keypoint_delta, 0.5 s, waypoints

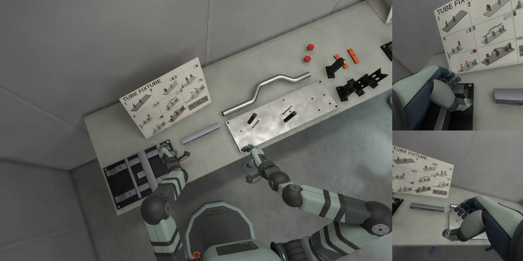R 187 957 140, -45 89 4, 6 -1 100, 47, tips 12 10 105, 18 69 105, 3 69 106, -11 69 102. L -138 1162 214, 21 89 42, 86 4 -51, 46, tips 12 -10 104, 17 -69 105, 3 -68 105, -10 -69 102. Base. Camera 1258, -1 97 26, 100 1 0

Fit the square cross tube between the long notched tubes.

R501500500499500496500500505t500500500r500500500 L621519625520499419573502479t500500500i500500500m500500500r499500501 B500500500
